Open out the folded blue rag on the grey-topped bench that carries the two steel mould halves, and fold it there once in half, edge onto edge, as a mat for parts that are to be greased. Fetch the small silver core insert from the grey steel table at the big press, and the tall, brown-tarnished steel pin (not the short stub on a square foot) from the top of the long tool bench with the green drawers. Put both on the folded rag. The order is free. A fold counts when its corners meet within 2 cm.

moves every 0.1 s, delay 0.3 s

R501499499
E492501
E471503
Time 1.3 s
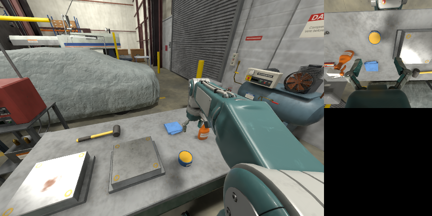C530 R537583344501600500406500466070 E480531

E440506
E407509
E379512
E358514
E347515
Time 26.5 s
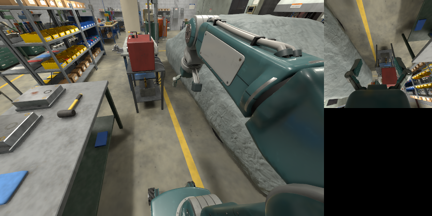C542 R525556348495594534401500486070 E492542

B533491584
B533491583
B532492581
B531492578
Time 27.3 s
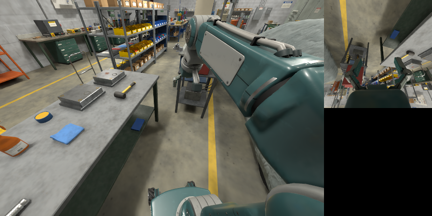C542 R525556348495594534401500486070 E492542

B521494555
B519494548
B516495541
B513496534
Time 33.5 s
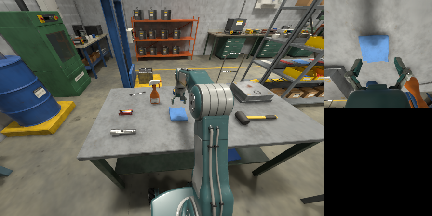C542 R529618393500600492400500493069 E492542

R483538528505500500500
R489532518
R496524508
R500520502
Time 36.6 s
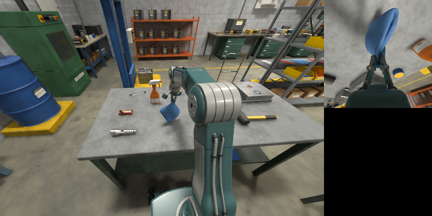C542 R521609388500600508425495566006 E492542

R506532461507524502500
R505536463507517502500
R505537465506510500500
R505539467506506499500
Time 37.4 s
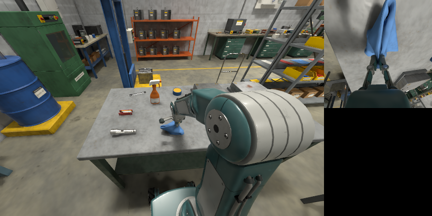C542 R526637356507596528472476593004 E492542

R501507493
hold
hold
hold
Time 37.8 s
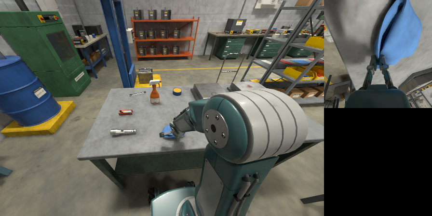C542 R527647348509594533474471592004 E492542

hold
hold
R502499500
hold
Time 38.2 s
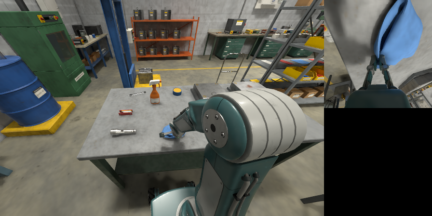C542 R526648348509594532474471592004 E492542

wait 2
R501498499501500500527
R501497499
R500496498
R500492498
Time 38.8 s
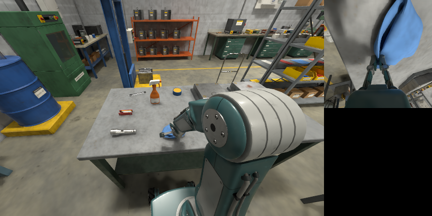C542 R527648348510594533474471592005 E492542

R501476497497500501500
R501459496495499501503
R501455500493493501500
R503461505491486501506
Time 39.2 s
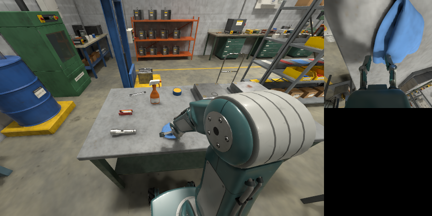C542 R527643348509594531474472592032 E492542

R505468511490479501500
R507473515490474501507
R508476517490472501500
R508477518490471501506
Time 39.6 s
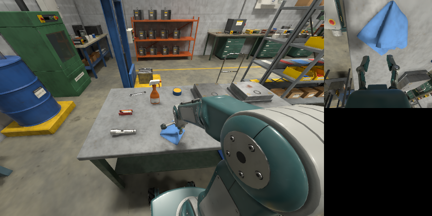C542 R527628349504597523462481590041 E492542

R508477518490471500500
R509476517490471500506
R509476517490472501500
R508477517490472501507
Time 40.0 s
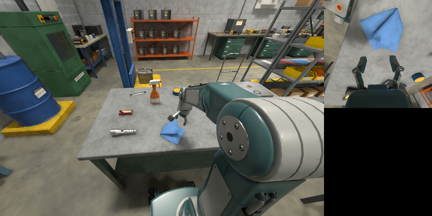C542 R530618356496600507428492569052 E492542

R508477517491471501500
R509477517491471500507
R509477517490472500500
R508478516491474500500
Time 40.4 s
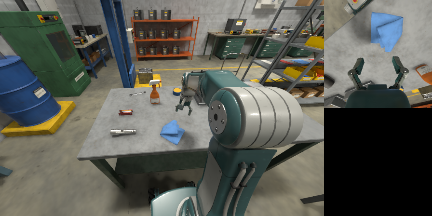C542 R533608363495599491406499534064 E492542

R505486509494483500500
R502494502
hold
hold
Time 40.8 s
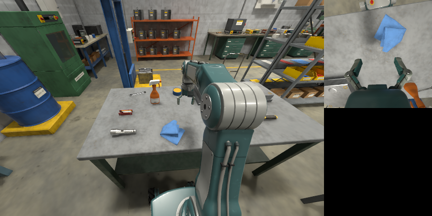C542 R537598371501597476400500494070 E492542

hold
hold
R500499499
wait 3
R507518502504504500494
R513538506507508500489
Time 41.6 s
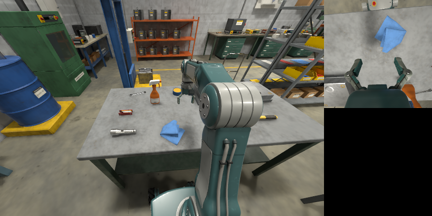C542 R537598371502597476400500493070 E492542

R516547507508510500500
R516545507508510499490
R516545507508510499500
R516545508509510499494
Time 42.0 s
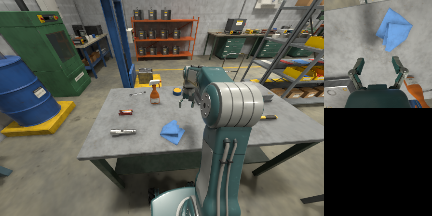C542 R541612373500599483400500503059 E492542

R515545507509510499500
R514545506508509500500
R510547504506506500500
R505545502
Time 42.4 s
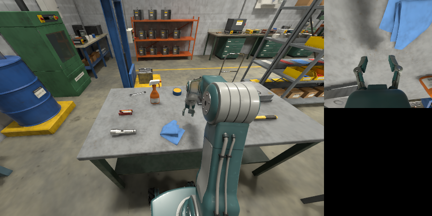C542 R547632377500600495402501517048 E492542

R502535500
R501524499
R501516498
R500511499
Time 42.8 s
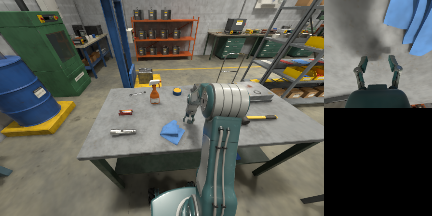C542 R550651378500600499403500522048 E492542

R500511499500500500495
hold
hold
hold
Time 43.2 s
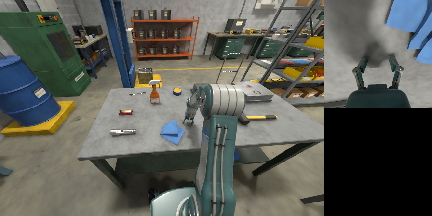C542 R550654379500600500403500522051 E492542

hold
R489498495500500503506
R475486491501500506503
R462481488502500508500
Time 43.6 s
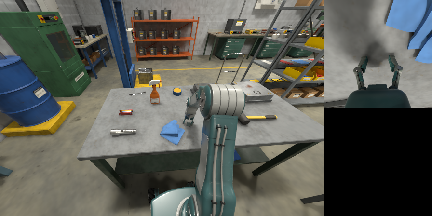C542 R550654379500600500403500522048 E492542

R456486487502500509497
R463499489502500508500
R477508492501500505500
R490513495
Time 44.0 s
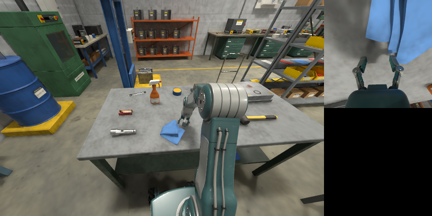C542 R538649375492600502403491522050 E492542

R497513498500500501489
R498508500501500503500
R495507501501500504481
R492508501501500505500
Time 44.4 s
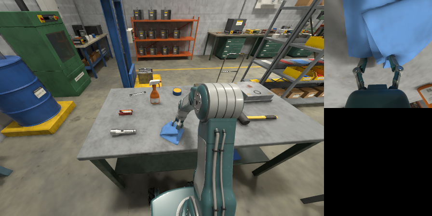C542 R529653372486599503404486522050 E492542

R490508501501500505486
R490508501500500504500
R490509501500500501490
R490509500500500499490
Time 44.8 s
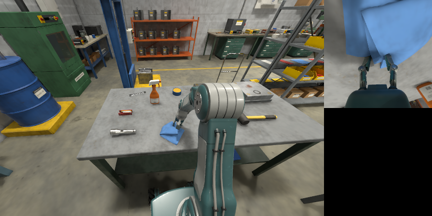C542 R528652373484599504404483522032 E492542

R490509500499499497490
R492508500497499491500
R494508499496500487494
R496508499497500490495
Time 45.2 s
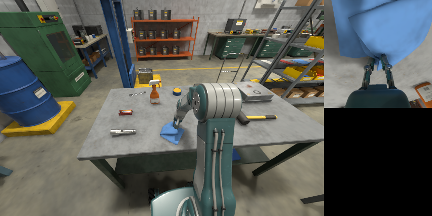C542 R526652374485599504404485523014 E492542

R497509498
hold
hold
hold
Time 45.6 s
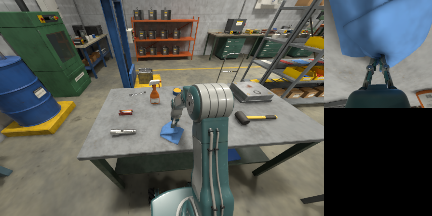C542 R524652374499600501403499522006 E492542

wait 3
R494494501499497499500
R489478504499494499500
R487465508500493499500
R487461510500493500500
R484463513500490500500
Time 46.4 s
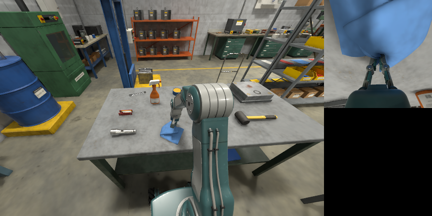C542 R523651374499600500402499521006 E492542

R482467516500487500500
R480472519500484500500
R478475522500483500500
R478476524500483500500
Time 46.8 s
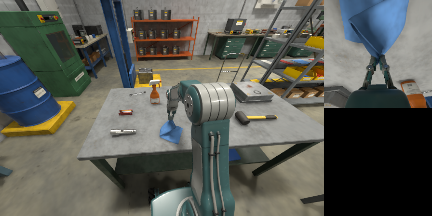C542 R516634379500600500400500507006 E492542

R479478522500484500500
R487486514500489500500
hold
hold
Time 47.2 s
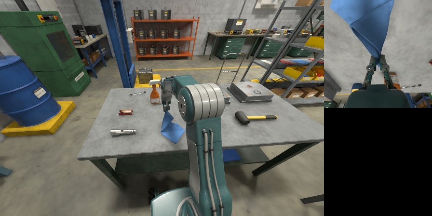C542 R507624389500600500402500482006 E492542

hold
hold
hold
hold
